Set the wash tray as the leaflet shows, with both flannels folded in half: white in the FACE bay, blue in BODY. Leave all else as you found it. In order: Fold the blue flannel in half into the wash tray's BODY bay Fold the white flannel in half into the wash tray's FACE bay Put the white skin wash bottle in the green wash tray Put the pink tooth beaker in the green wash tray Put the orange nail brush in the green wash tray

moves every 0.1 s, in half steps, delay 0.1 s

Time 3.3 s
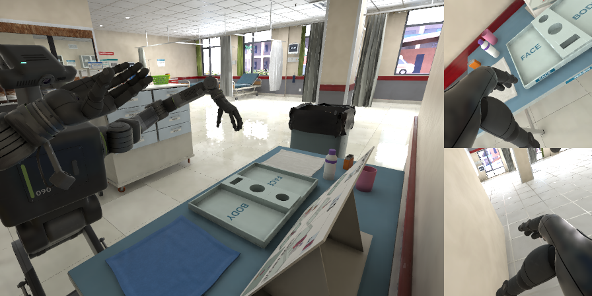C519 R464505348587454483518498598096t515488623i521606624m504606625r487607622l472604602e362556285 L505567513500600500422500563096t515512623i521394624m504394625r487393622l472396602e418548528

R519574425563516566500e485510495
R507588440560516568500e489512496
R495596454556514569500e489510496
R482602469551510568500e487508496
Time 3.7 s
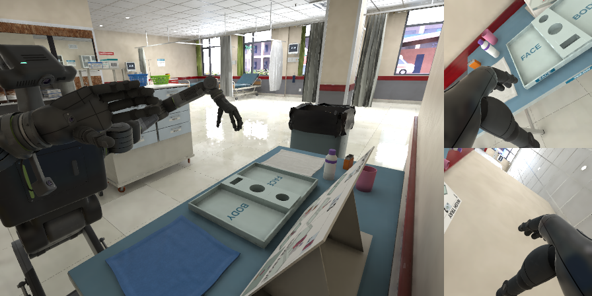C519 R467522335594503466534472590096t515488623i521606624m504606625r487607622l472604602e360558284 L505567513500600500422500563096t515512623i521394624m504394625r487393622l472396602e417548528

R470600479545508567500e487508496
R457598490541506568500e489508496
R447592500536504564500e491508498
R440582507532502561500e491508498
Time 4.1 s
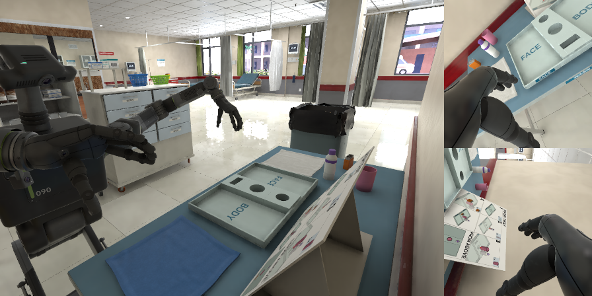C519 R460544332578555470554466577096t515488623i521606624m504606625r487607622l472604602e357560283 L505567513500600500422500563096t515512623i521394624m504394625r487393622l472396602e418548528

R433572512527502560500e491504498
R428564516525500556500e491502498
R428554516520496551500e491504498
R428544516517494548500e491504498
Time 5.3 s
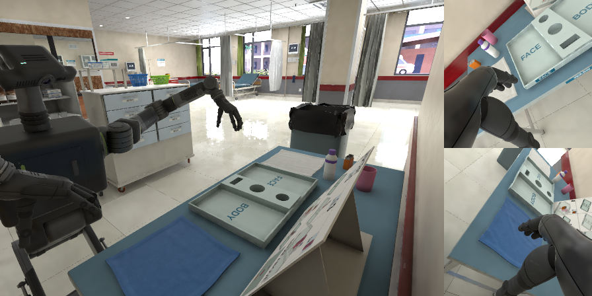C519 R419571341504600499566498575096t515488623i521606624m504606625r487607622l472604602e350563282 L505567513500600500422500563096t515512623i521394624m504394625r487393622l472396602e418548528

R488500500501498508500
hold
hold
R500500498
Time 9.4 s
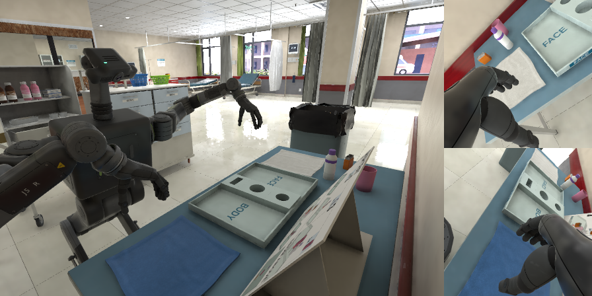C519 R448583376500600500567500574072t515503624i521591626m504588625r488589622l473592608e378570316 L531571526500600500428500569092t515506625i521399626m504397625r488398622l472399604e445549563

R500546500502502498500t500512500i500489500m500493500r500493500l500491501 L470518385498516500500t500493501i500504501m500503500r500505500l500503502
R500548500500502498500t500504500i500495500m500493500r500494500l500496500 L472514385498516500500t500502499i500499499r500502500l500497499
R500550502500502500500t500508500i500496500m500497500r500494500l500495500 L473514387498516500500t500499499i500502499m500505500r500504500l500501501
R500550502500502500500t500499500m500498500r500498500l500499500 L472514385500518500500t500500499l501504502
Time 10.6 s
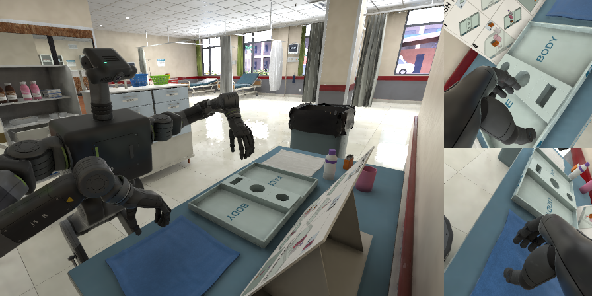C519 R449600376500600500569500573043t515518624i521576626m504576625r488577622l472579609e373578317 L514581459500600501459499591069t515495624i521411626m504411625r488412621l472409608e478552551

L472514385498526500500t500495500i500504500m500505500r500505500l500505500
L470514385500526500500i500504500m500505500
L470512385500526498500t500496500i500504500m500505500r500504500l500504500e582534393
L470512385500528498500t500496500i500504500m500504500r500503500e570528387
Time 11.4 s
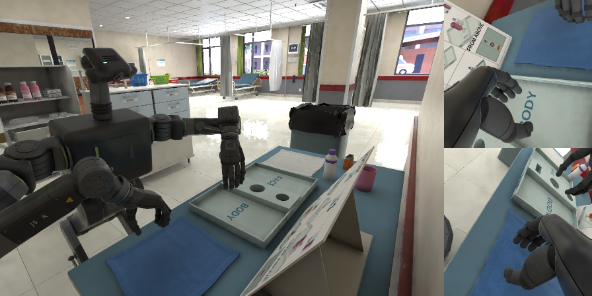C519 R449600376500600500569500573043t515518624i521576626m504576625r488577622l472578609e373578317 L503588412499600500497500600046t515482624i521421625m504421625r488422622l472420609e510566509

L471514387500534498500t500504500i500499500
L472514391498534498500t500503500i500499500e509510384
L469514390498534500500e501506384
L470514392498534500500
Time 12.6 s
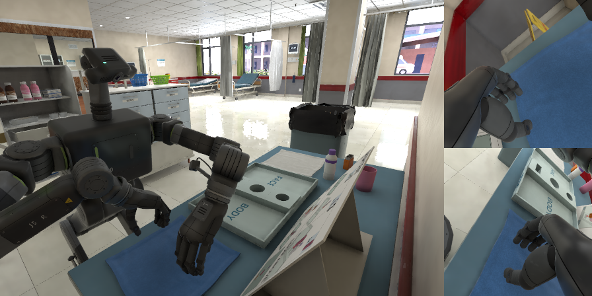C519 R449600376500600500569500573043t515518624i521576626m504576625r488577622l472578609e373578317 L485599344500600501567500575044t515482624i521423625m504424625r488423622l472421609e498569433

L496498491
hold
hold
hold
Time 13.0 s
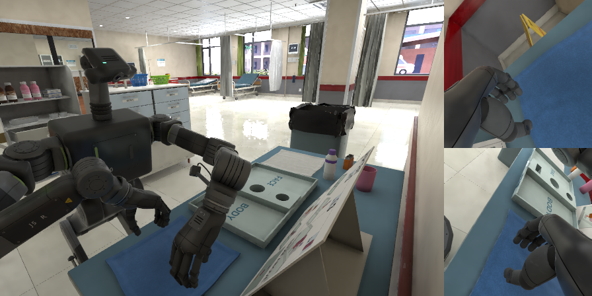C519 R449600376500600500569500573043t515518624i521576626m504576625r488577622l472578609e373578317 L484600342499600500569500572044t515482624i521423625m504424625r488423622l472421609e497569431

hold
hold
R499496506 L501496506
hold
hold
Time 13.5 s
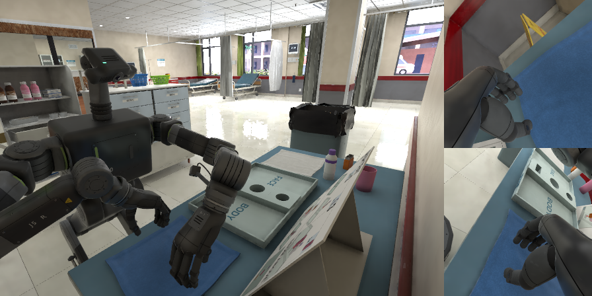C519 R449600376500600500569500573043t515518624i521576626m504576625r488577622l472578609e373578317 L484600342500600500569500572044t515482624i521423625m504424625r488423622l472421609e497569432

hold
R501512504 L499510504
R501526504 L499526504500498498500
R501540504 L501542504e503516506
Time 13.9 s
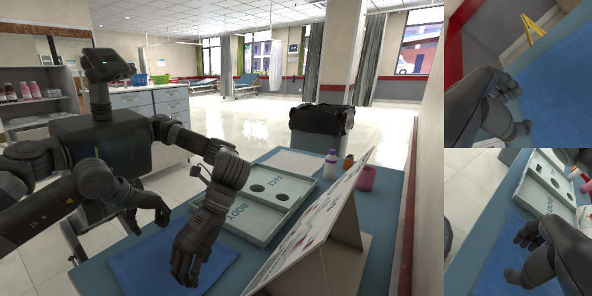C519 R449603376500600500569500573043t515518624i521576626m504576625r488577622l472578609e373579317 L484602342500600500569500573044t515482624i521423625m504424625r488423622l472421609e497570432

R500542502 L501544504
R498540502 L501540506
R500528502 L499530504500500500500
R501516504 L500516502
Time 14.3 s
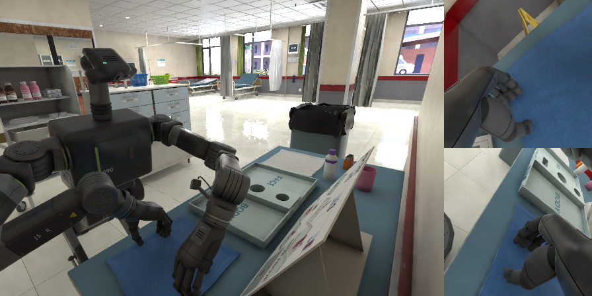C519 R449610376500600500569500573043t515518624i521576626m504576625r488577622l472578609e371583318 L485610342500600500568500573044t515482624i521423625m504424625r488423622l472421609e498573434

R500510502 L500510502
hold
Ri500501500 L500504502
Rm500501500
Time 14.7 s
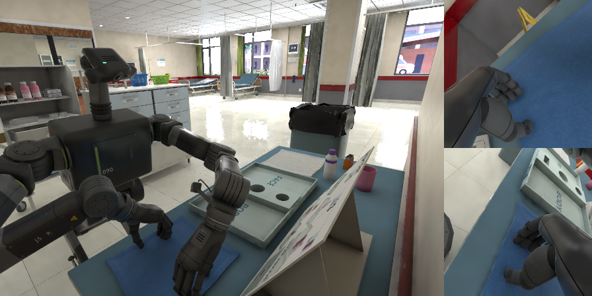C519 R449612376500600500569499573043t515517624i521575625m504576625r488577622l472578609e371584318 L485611342500600500569500573044t515483624i521424625m504424625r488423622l472421609e498574434

Rt500503500i500497500m500498500r500497500l500498500 Lt500497500i500503500m500502500r500503500l500503500
Rt500505500i500495500m500496500r500495500l500496500 Lt500495500i500505500m500504500r500505500l500506500
Rr500495500l500496500 Lm500504500r500505500
R498502502t500505500i500494500m500495500r500495500l500496500 Li500505500m500504500r500505500l501506500
Rt500505500i500494500m500495500r500495500l500496500 Lt499496500i500506500m500505500r500505500l501506500
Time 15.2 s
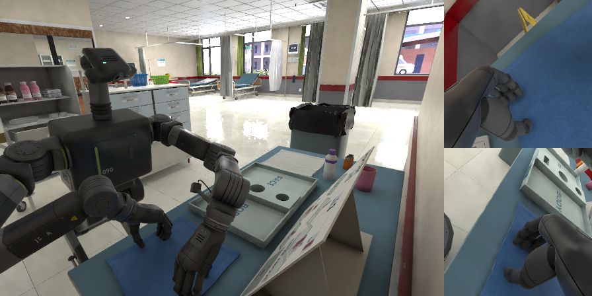C519 R449611377501600500569499573040t515519625i521573626m504573625r488572622l472574609e371584318 L484611342500600500569500573039t516480624i521426626m504426625r488428622l472427609e497575433

Rt500506500i500493500m500495500r500495500l500495500 Lt499496500r500505500l500505500
Rt500506500i500492499m500495500r500495500l500495500 Lt500495500i500507499m500505500r500505500l500505500
Rt501507500i500491499m500495500r500495500l500495500 Lt500495500i500508499m500505500r500505500l500505500
Rt501507499i500492499m500494499r500495500l500494500 Lt500495500m500506500r500505500l500505500
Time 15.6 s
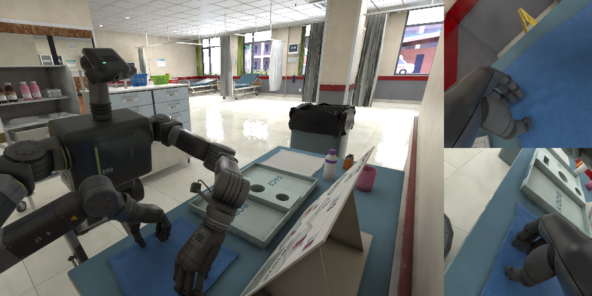C519 R449611377501600500569499573031t514522625i521567626m504568626r488565622l472568609e371584318 L484611342500600499569500573033t515477625i521431626m504429626r488436622l472435609e497575433

Rt501503499i500493499m500494499r500495500l501494500 Lt500494500i500506500m500501500r500505500l500505500
Ri500494500m500495500r500495500l501494500 Lt500494500i500505500r500505500l500505500
Ri500494500m500495500r500495500l500494500 Lt500493500i500506500r500505500l500505500
Ri500494500m500495500r500495500l500494500 Lt500492499i500508499r500505500l500505500
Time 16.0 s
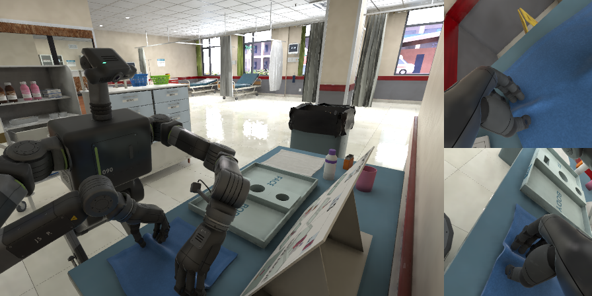C519 R449611377501600500569499573025t515523625i521562626m504563625r488559622l473561610e371584318 L484611342500600499569500573028t515474625i521433626m504429626r488441622l472441609e497575433

R498502500i500492499m500494500r500495500l500494500 Lt500492499i500503499r500505500l500505500
R498500500m500494500r500494500l500494500 L503504504t499492499r500505500l500505500
Rt500501500i500497499m500494500r500494500l500494500 L503502506r500505500l500505500
Rm500493499r500494500l500495500 Lt499495500r500505500l500505500
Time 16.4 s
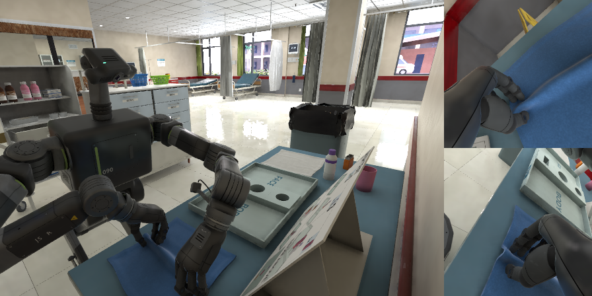C519 R449611377501600500569499573018t515524624i521556626m504558626r488552622l472553610e371584318 L484611342500600500569500573020t515467625i521434626m505429626r488448622l472447609e497575433

Rm500493499 Lt500495500r500505500
Rm500493499 L501502504t500495500
Rm500494499 Lt500493499
Rt501509499i500497499m500497498r500501500l500501500 Lt500493499
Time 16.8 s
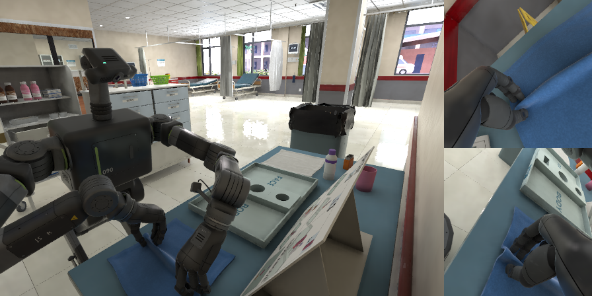C519 R449611377501600500569499573015t515524624i521556625m504552626r488547622l472549610e371584318 L485611342500600500569500573015t515462625i521434626m504429626r488453622l472451609e497574433

R498500500t502523494i499490496m501494496r500500499 Lt500493499
Rt504534488i499484493m501491495l500500499 Lt500494500
R498492502t504533485i499483492m501491495r500499500 L501496504
R499480504i499484493e503484495 L501484504r499495500l500497500
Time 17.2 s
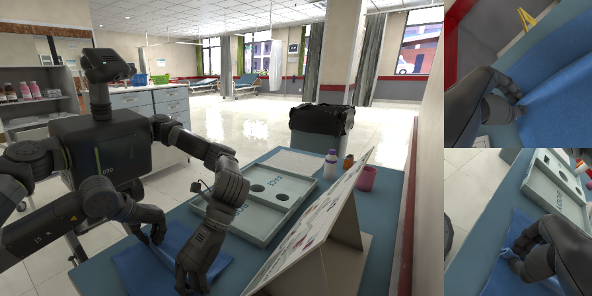C519 R449611376500600500569500573000t515536623i521552624m504550625r488547621l472549609e371584318 L485611342500600500569500573009t515456625i521435626m504430626r488453622l472451609e497574433

R499466504i499483492m501489495 L500470502t501486495i500511498m500507499r500488500l501488500
R498454502t504530485i498482492 L500454502t502473488i499517495m500510497
R498452502t503531485m498488495 L500450502t504464480i499523492m500512496r500494500l500493500
R500456502 L500454502t504464480i499523491r500499500l500499500
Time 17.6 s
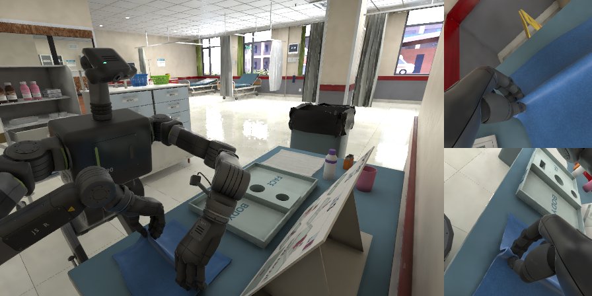C519 R449604376500600500569500573000t517536623i521551625m508550625r488547622l472549609e372580317 L485605342500600500569500573001t516452624i521437626m504436624r488442622l473441609e498572433

R500468502i498482491 L500468502m500508497r500501500
Rt503533485m497488494
hold
Rt503533484i498481491 L501498504
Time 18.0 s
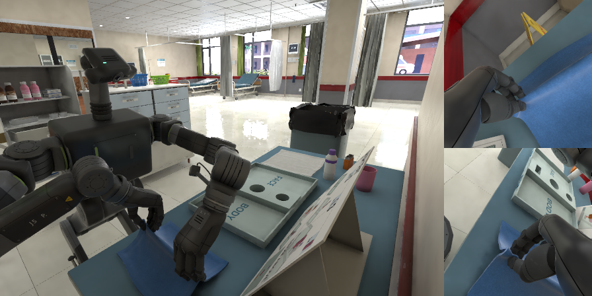C519 R449600376500600500569500573000t517536623i522551625m504548626r488547622l472549609e374577317 L485600342500600500569500573000t517451624i523437626m504438624r488443622l473441609e498568432

Rt503534483i497479491
hold
Ri498478490
hold
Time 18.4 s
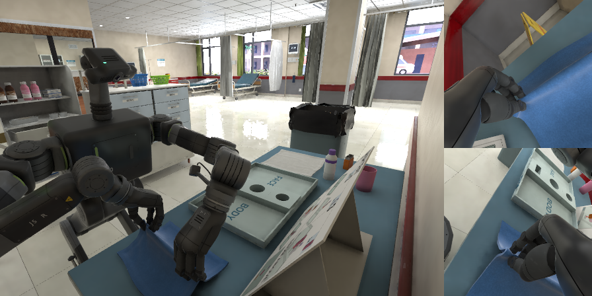C519 R449600376500600500569500573000t516536623i522551626m502547625r488547622l472549609e374577317 L485600342500600500569500573000t517451624i524437626m504438624r488443622l473441609e498568432

Rt503535483
hold
R501494504 L500494502
R505478505i497477489 L507478505500498500500
R514460508500496500500 L516458507500496500500
R525438514500494500500 L527434513500494500500
R535426522500492498500 L537422522500492500500
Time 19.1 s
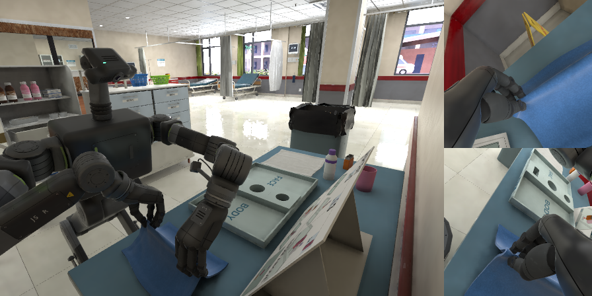C519 R450596377500600500568500573000t516536624i522551626m502547625r488547622l472549609e376576317 L486596342500600500568500574000t517451624i524437626m504438624r488443622l473441609e498566432

R548428542498492500500 L551426543500492500500e524458528
R560444560498492500500 L563444564500494500500
R569470577 L570470581500496500500
R571494584 L571492586
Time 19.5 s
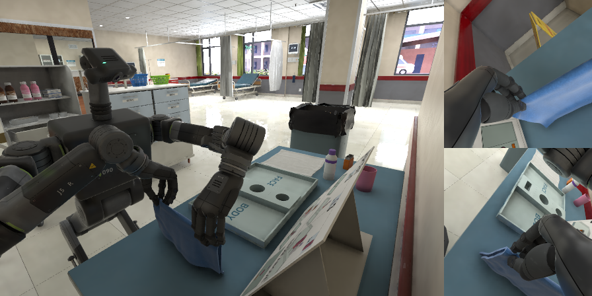C519 R459582384500600500564500577000t517536624i522551626m502547625r488547622l472549609e393568320 L496582350500600500564500577000t517451624i524437626m504438624r488443622l473441609e503559438

R569506587 L569506589
R567508585e581488552 L569506589
R562508582 L565506586e525508567
R559510578 L562508580e520504561
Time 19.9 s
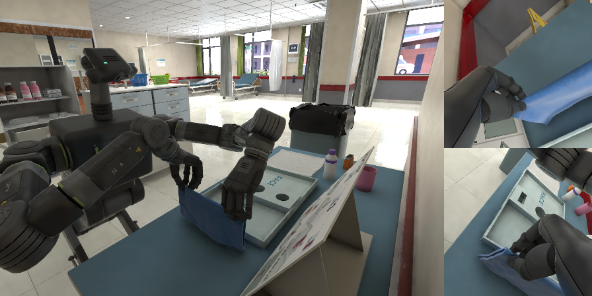C519 R476583403500600500563500577000t517536624i522551626m502547625r488547622l472549609e416565333 L513582370500600500563500578000t517451624i524437626m504438624r488443622l473441609e511562456

R557512575 L557510577
R556514573 L555514575
R551526568 L552524572
R548538562 L551536566
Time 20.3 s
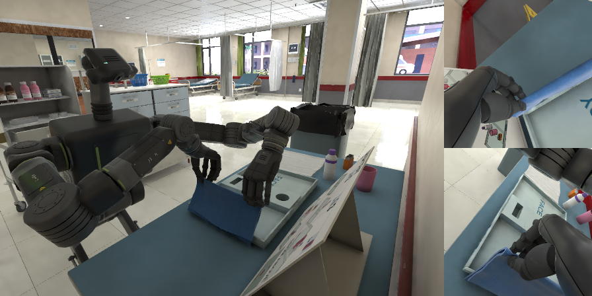C519 R487585416500600499563501577000t517536624i522551626m502547625r488547622l472549609e425564342 L524584384500600500563500577000t517451624i524437626m504438624r488443622l473441609e514564466

R543552555e530502543 L546550559
R537558548e522486532 L538556552
R529562537e514478522 L530560539
R521560527e512484518 L522558529
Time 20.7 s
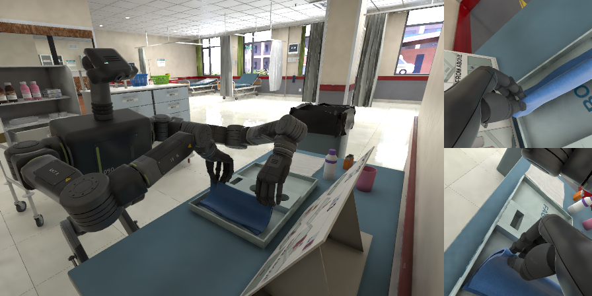C519 R496595428500600499563501577000t517536624i522551626m502547625r488547622l472549609e432563352 L534594396500600500563500578000t517451624i524437626m504438624r488443622l473441609e514569475

R516554519e509500517 L516554521
R512544512e507516515 L511544516
R506528509e504516509 L506526511
R500510502 L501508504
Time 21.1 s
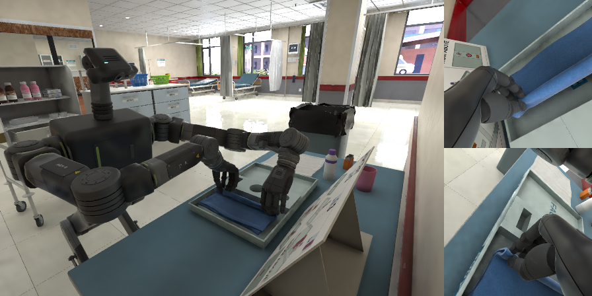C519 R501606433500600500563500577000t517536624i522551626m502547625r488547622l472549609e434563355 L538606401500600500563500577000t517451624i524437626m504438624r488443622l473441609e514573479

hold
hold
hold
hold
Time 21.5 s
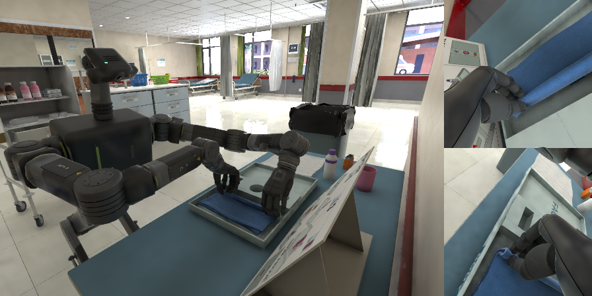C519 R501607433500600500563500577000t517536624i522551626m502547625r488547622l472549609e435563356 L539607402500600500563500577000t517451624i524437626m504438624r488443622l473441609e514574479

R496500499 L495498497
hold
R495498497
hold
hold
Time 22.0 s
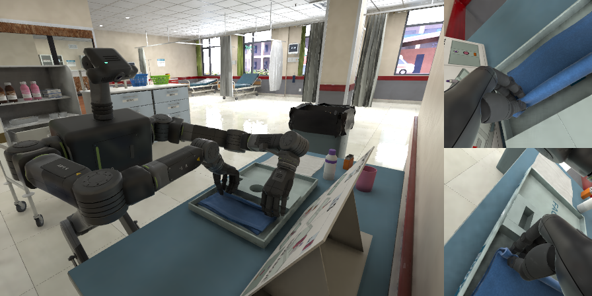C519 R501607433500600500563500577000t517536624i522551626m502547625r488547622l472549609e434563355 L538607401500600500563500577000t517451624i524437626m504438624r488443622l473441609e514574479

R498498500
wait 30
Rt503535483
Rt502531486i497482491m502493495r500502500l500502501 Lt502471484i496521492m500505498r500499500
Rt500515494i498495497m502505500r499506500l499507501 Lt500491495i497511497m500502500r500496500l500496500
Rt499498499i499510500m501513500r499514500l500511501 Lt498513500i498502499m500498501r500493500l500493500
Rt498492500i499510499m501515501r500515500l500513500 Lt499517500i500499499m500497501r500493500l500493500
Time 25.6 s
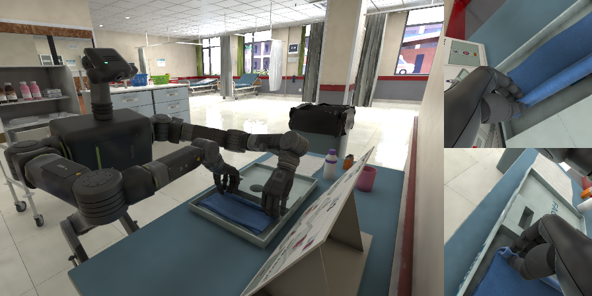C519 R501608433500600500563500577002t516538623i521555626m503553625r487553622l471556610e434563355 L538607401500600500563500577002t516455624i521438626m504438624r488439622l473437609e514574479

Rt499489501i500512499m501514499 Lt499519500i500497500m500496502
Rt499493501i500507499m501507499r501506500l501507499 Lm500498501
Ri500503500m501507500 Lt500504500i500499500
Ri500499500m500507502
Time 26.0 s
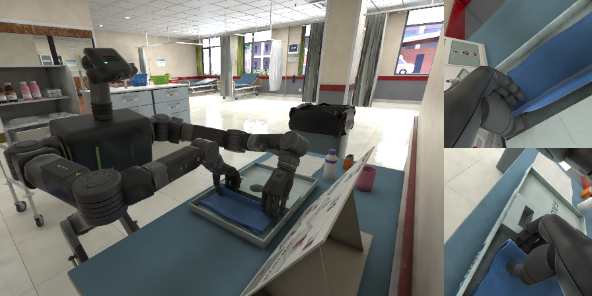C519 R501608432500600500564500577020t515528624i521566625m504561623r488564621l472566609e434563355 L538607401500600501563500577023t515473624i521435626m504435626r488435622l472433609e514574479

Rt500501500
Rm500507503
R499486504m500508503 L498484500
R497468505t500499500i500501500m500510503r500501500l500501500e502478502 L498464500t500501500i500499500m500499500r500499500l500499500
R495450505t500497500i500504500m500512502r500503500l500503500e502458502 L489442504t500504500i500496500m500496500r500496500l500495500
